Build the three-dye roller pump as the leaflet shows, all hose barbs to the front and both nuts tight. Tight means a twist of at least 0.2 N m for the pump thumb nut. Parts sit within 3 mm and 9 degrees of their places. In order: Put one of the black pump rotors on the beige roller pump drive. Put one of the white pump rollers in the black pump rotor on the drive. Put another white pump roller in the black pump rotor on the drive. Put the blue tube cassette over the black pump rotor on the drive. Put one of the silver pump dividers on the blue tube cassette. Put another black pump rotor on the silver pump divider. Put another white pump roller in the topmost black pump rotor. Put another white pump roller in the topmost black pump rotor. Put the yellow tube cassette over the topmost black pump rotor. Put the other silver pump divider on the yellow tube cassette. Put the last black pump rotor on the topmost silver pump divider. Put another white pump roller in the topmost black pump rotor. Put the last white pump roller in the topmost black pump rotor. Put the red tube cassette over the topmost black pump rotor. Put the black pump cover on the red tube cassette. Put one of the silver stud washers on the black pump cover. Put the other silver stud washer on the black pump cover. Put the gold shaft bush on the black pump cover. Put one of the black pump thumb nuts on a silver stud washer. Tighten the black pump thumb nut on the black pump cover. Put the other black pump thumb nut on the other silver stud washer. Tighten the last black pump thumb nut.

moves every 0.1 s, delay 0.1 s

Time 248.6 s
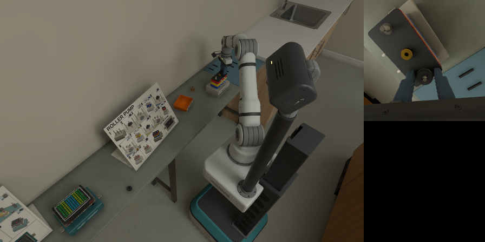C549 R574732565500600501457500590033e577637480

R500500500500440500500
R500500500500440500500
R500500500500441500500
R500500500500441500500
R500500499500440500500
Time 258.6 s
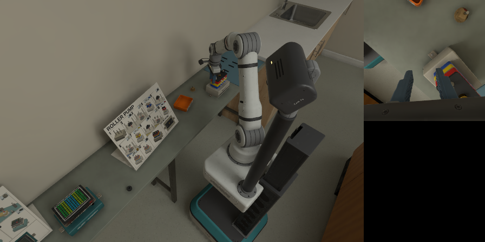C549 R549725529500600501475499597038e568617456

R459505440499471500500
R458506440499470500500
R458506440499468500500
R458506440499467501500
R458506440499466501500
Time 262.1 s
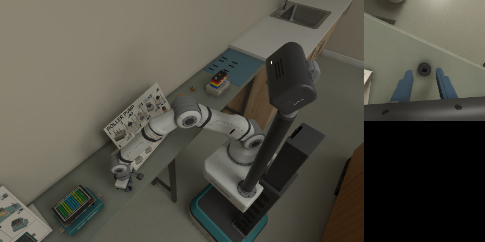C549 R433757364500600500482500402038e503641383

R499512500
R500511501
R500509501
R500508500
R500507500
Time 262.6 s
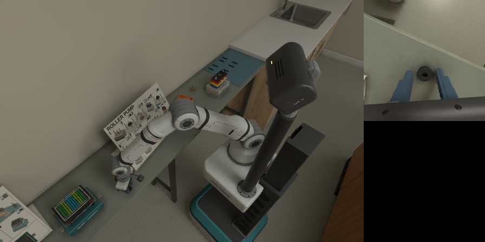C549 R432762364500600500482500402038e501644382

R500505500
hold
hold
R500500500500500500474
hold
hold
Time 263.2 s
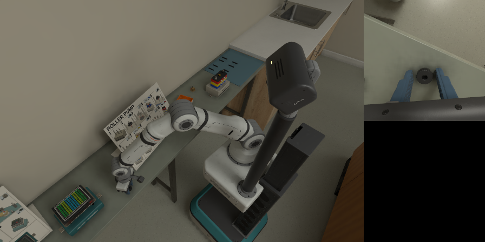C549 R432764364500600500482500402037e500645382

hold
hold
hold
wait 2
R504488505500499500500
R509477512500497500500
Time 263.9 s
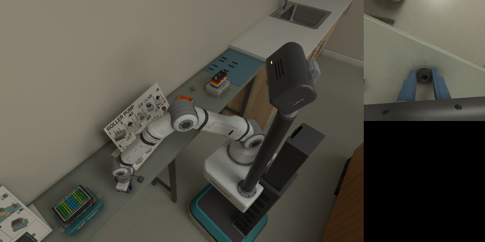C549 R432764364500600500482500402025e500645382

R519471527500495500500
R528474542500492500500
R534476552500490500500
R537478555500488499500
R539480556501487499500
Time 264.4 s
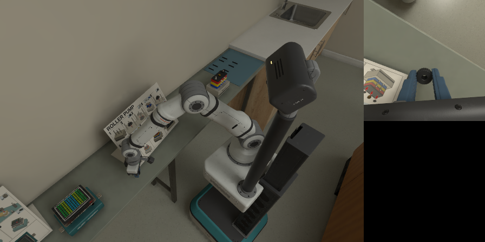C549 R445751382499600499495499400025e511631391

R538482557501486499500
R539482557501485499500
R539483557501484500500
R539484557501483500500
R539485558501483499500
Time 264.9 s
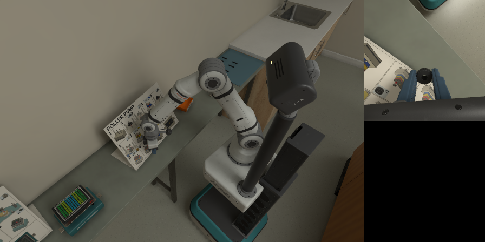C549 R465742411499600500521500402025e527617405

R538485558501482499500
R538485558500482499500
R539485558500481499500
R540486559501481500500
R539487559501481500500
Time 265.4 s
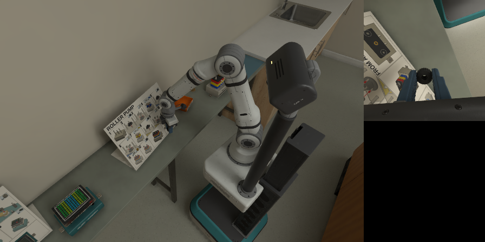C549 R485735439500600499550499414025e543610416

R539487558501481499500
R539488558501481499500
R539488559501481499500
R540488559501481499500
R540488559501481499500
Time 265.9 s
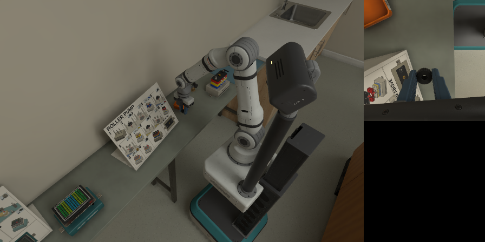C549 R505728468499600499576500435025e555607423

R539488560501482500500
R539488560501482499500
R540489560501483499500
R540490559501484499500
R540490559501485500500
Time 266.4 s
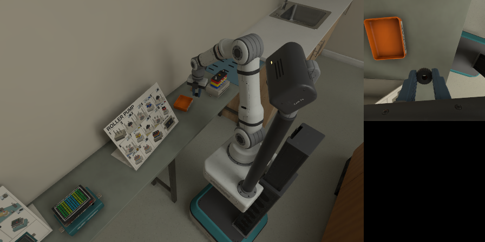C549 R525723497500600499592500461025e562608433

R540490560501486499500
R540491560500487499500
R539492559500488499500
R538493557500490500500
R535494553501492500500
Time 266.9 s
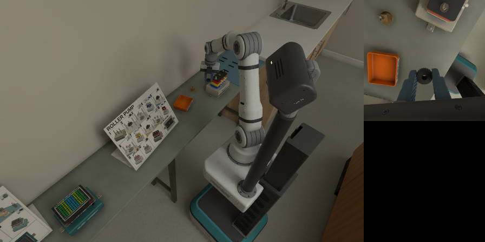C549 R545718527500600499599500483025e566613448

R531497546501495500500
R525499537501497499500
R518501528
R512503519
R507503510
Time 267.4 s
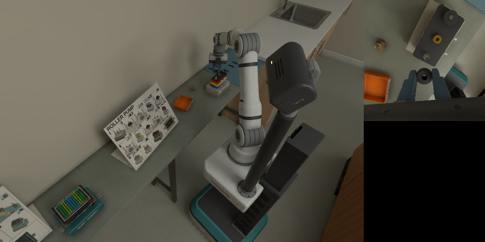C549 R558717546500600500600500490025e570621461

hold
hold
hold
R500507500
R500514500
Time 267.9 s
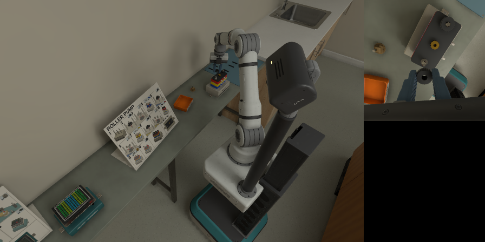C549 R559718547500600500599500490025e571622463

R500517500
R500515500
R500512500
R500509500
R500507500
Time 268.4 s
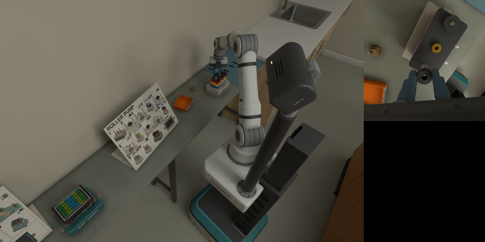C549 R559725548500600500599500490025e571624466

R500505500
R500505499
R500505499
R500505500
R500505500
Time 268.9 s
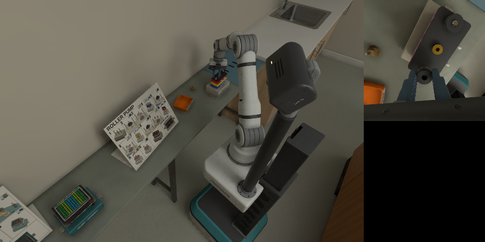C549 R559728547500600500599500490025e570625467

R500505500
R500505500
R500504500
R500503500
hold
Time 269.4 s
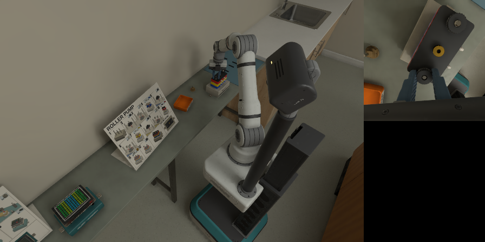C549 R559730548500600500599500490025e570626468

hold
R500501500500523500500
R500501500500546500500
R500501500500559500500
R500501500500560500500
R500501500500560500500
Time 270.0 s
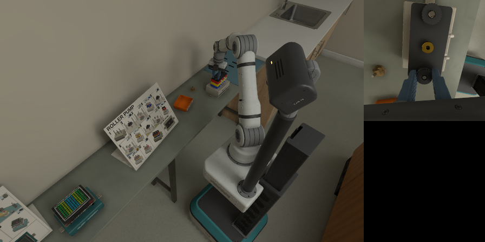C549 R559730548500600500582500443025e570626468

R500501500500560500500
R500501500500560500500
R500501500500559500500
R500501500500559500500
R500501500500560500500
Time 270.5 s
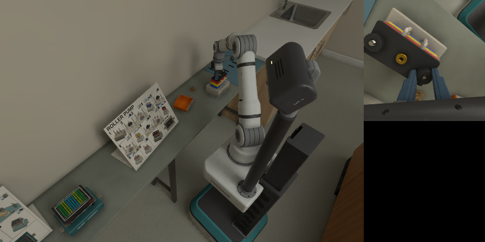C549 R559731548500600500492500400025e570626468

R500501500501560500500
R500501500501560500500
R500501500501559500500
R500501499500559500500
R500501499500559500500
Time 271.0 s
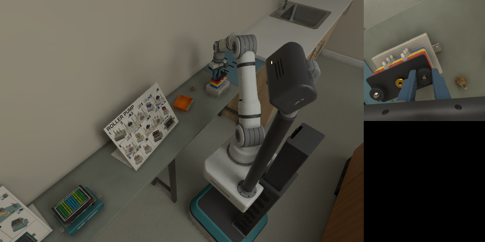C549 R559731548500600500410500457025e570626468

R500501499500560500500
R500500499500560500500
R500500499500559500500
R500500499500559500500
R500500499501559500500
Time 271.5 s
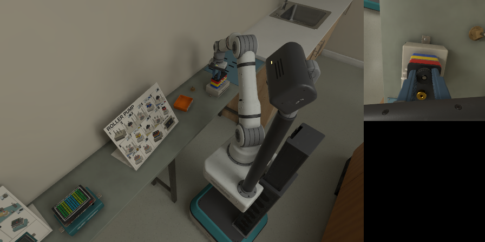C549 R559731548500600500418500557025e570626468

R500500499501560500500
R500500499500560500500
R500500499500559500500
R500500500500559500500
R500500500500559500500
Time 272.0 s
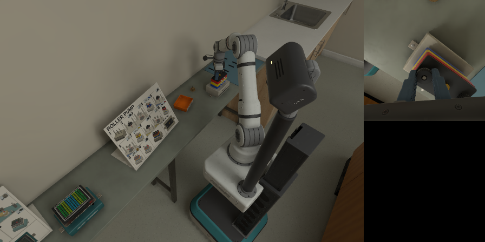C549 R559731548500600500508500600025e570626468

R500500500501560500500
R500500500501559500500
R500500500500555500500
R500500500501536500500
R500500500501515500500
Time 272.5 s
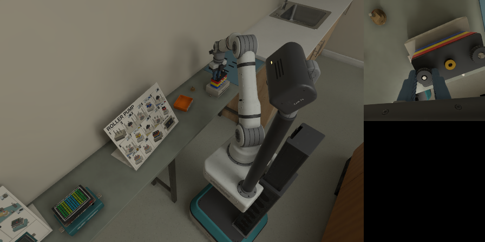C549 R559731548500600500589500546025e570626468

hold
hold
R500500500500500500514
R500500500500500500509
hold
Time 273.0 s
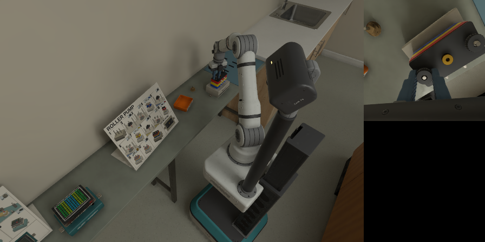C549 R559731548500600500594500533026e570626468

hold
hold
hold
R500500500500496500500
R500500500500477500500
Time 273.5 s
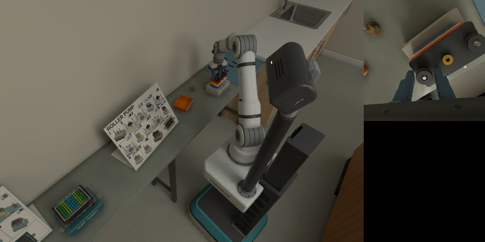C549 R559731548500600500594500533034e570626468

R500499500500456500500
R500499500500443500500
R500499500500440500500
R500500500500440500500
R500500500500440500500
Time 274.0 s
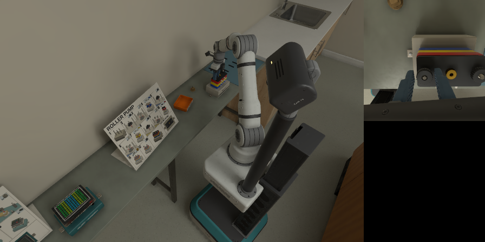C549 R559731548500600500548500588034e570626468

R500500499499440500500
R500499500500440499500
R500499500500441500500
R500499500500441500500
R501500500500440500500
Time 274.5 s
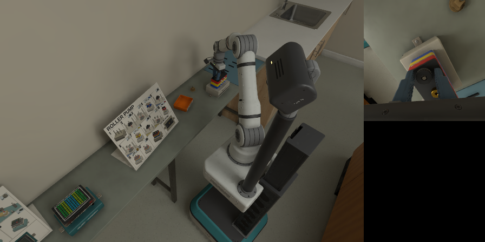C549 R559730548500600500448500585034e570626468

R500500500500440500500
R500500499500440499500
R500500500500440499500
R500500500499440500500
R500500500499440500500
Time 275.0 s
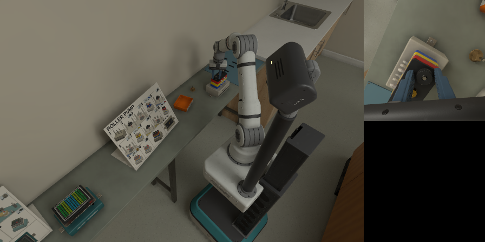C549 R559731548500600500400500497034e570626468

R500500500500440500500
R500499500500440500500
R500499500500441500500
R500500500500441500500
R500500499500440500500
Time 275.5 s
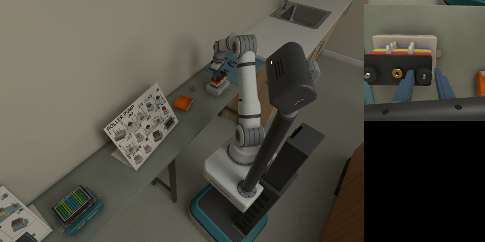C549 R559730548500600500453500412034e570626468

R500500500500440500500
R500500500500440500500
R500500500500440500500
R500500500500440500500
R500499500500440500500
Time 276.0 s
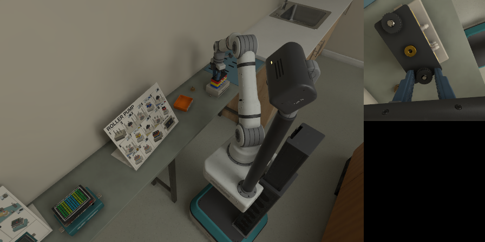C549 R559731548500600500553500415034e570626468

R501500500500440500500
R500500500500444500478
R500500500500464500500
R500500500500485500500
hold
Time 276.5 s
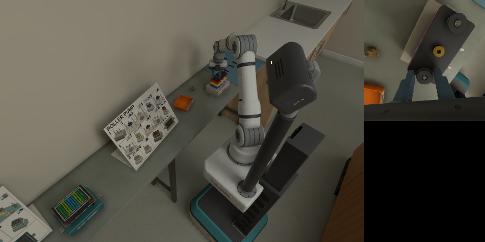C549 R559731548500600500600500493028e570626468

hold
hold
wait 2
R500500500500524500500
R500500500501547500500
R500500500501559500500
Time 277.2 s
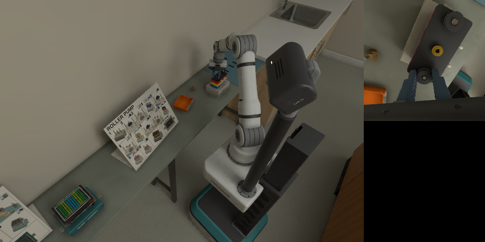C549 R559731548500600500597500474025e570626468

R500500500500560500500
R500500500500560500500
R500500500500560500500
R500500500500560500500
R500500499500560500500
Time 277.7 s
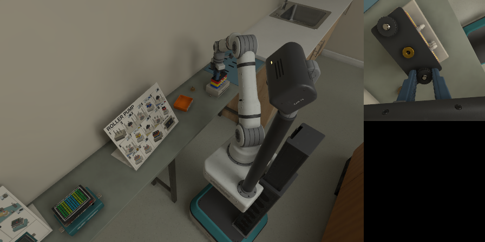C549 R559731548500600500526500403025e570626468

R500500499500560500500
R500500499500560500500
R500500499501560500500
R500500499501560500500
R500500499500560500500
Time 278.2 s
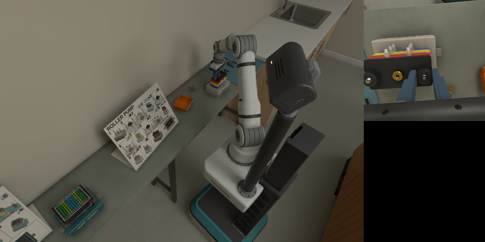C549 R559731548500600500429500430025e570626468

R500500499500560500500
R500500499500560500500
R500500499500560500500
R500500499500560500500
R500500499500560500500
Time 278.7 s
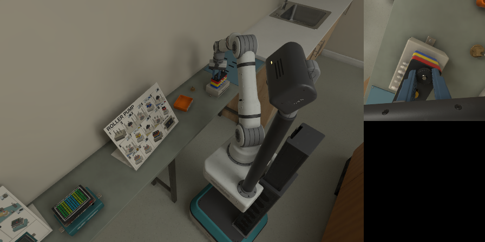C549 R559731548500600500404500527025e570626468

R500500499500560500500
R500500499501560500500
R500500499501560500500
R500500499500559500500
R500500499500559501500
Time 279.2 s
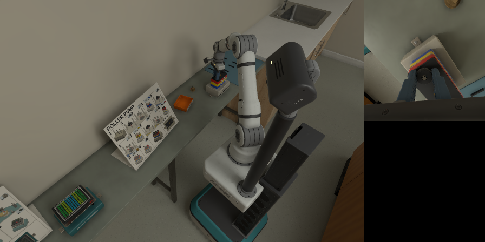C549 R559731548500600500476500597025e570626468

R500500499500560501500
R500500499500560500500
R500500499500560500500
R500500500500560500500
R500500500500556500500
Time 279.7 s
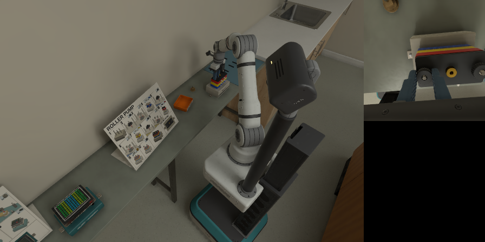C549 R559731548500600500572500569025e570626468

R500500500500537500500
hold
R500500500500503500500
hold
hold
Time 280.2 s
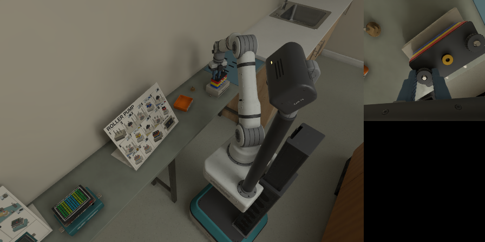C549 R559731548500600500595500532025e570626468

R500500500500500500514
R500500500500500500508
hold
hold
R500499499500496500500
R500499499500476500500
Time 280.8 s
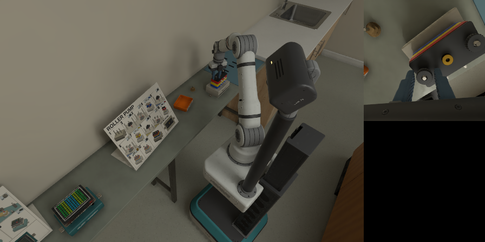C549 R559731548500600500595500532033e570626469

R500500500500455500500
R500500500500443500500
R500500500500440500500
R500500500500440500500
R500500500500440500500
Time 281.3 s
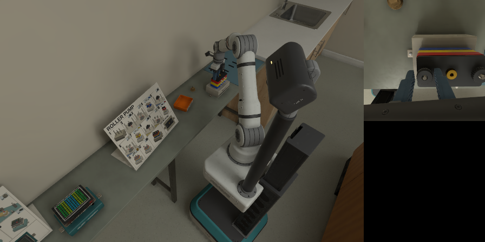C549 R559731548500600500549500587033e570626468

R500500500500440500500
R500499500500440500500
R501499500500440500500
R501500500499440500500
R500500500499440500500
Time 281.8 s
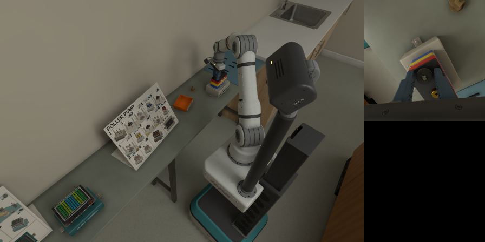C549 R559731548500600500448500585033e570626468

R500500500500440500500
R500500500500440500500
R500500499500440500500
R500500500500440500500
R500500500500440500500
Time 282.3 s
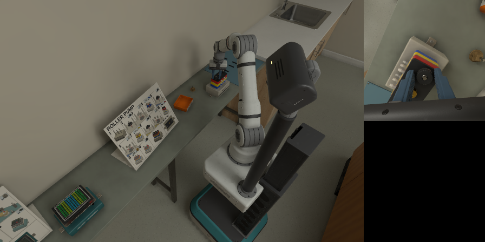C549 R559731548500600500400500497033e570626468

R500499500500441499500
R500500500500441499500
R500500500500440500500
R500500500500440500500
R500499500500440500500
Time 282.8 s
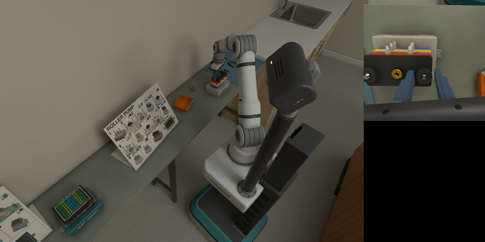C549 R559731548500600500453500412033e570626468

R500499499500440500500
R500500499500440500500
R501500500500440500500
R500500500500440500500
R500500500500440500500
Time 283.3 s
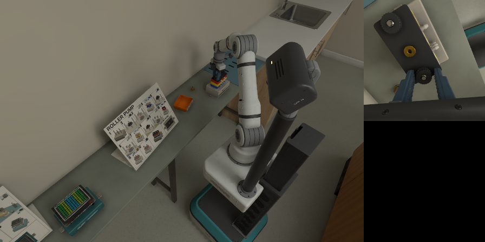C549 R559731548500600500554500416033e570626468

R500500500500440500500
R500500500500444500479
R500500500500464500500
R500500500500485500500
hold
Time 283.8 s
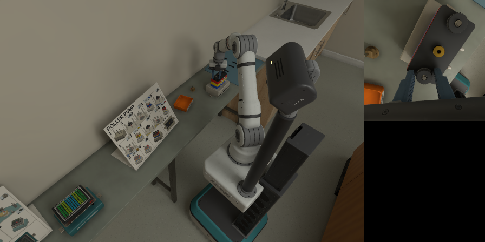C549 R559731548500600500600500493033e570626468

hold
hold
hold
hold
R500499500500524500500
R500499500500547500500
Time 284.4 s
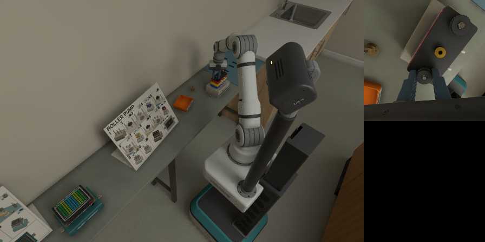C549 R559731548500600500600500493025e570626468

R500499500500559500500
R500499500500559500500
R500499500500560500500
R500500500500560500500
R500500500500560500500
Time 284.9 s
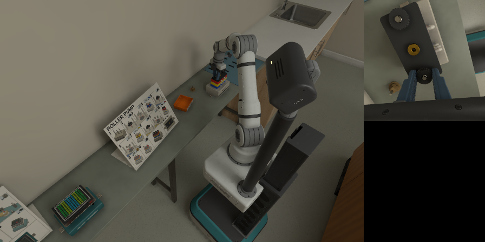C549 R559731548500600500546500411025e570626468

R500500500500560500500
R501500500500560500500
R501500499500560500500
R501500499500560500500
R500500499500560500500
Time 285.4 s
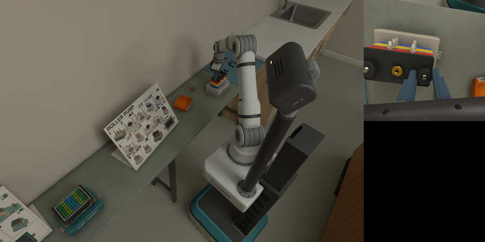C549 R559731548500600500446500416025e570626469

R500500499500560500500
R500500499500560500500
R500500499500560500500
R500500499500560500500
R500500499500560500500
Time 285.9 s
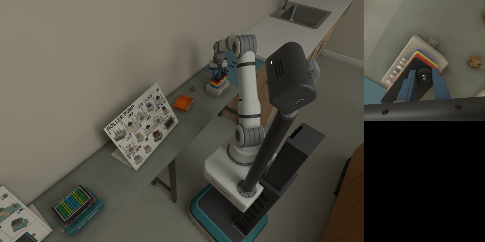C549 R559731548500600500400500506025e570626469

R500500499500560500500
R500500499500560500500
R500500499500560500500
R500500499500560500500
R500500499500560500500
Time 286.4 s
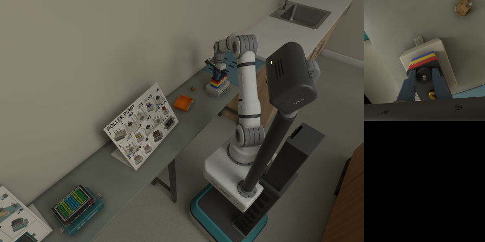C549 R559731548500600500456500590025e570626468

R500500499500560500500
R500500499500560500500
R500500499500560500500
R500500500500560500500
R500500500500560500500
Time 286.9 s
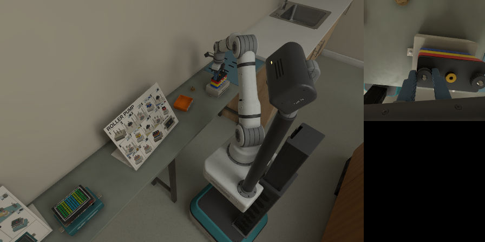C549 R559731548500600500556500583025e570626468

R500500500500556500500
R500500500500537500500
hold
hold
hold
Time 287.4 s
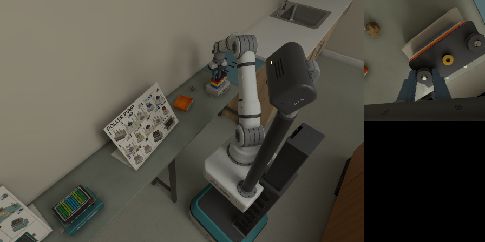C549 R559731548500600500595500533025e570626469

R500500500500500500515
R500500500500500500508
hold
hold
R500499500500487500500
R500499500500465500500
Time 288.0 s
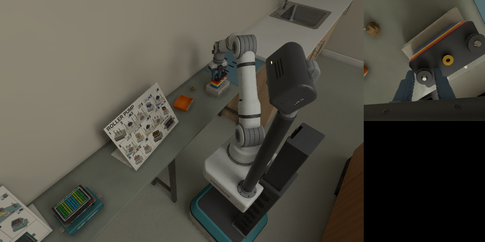C549 R559731548500600500594500534033e570626469

R500499500500448500500
R500500500500441500500
R500500500500440500500
R500500499500440500500
R500500499500440500500
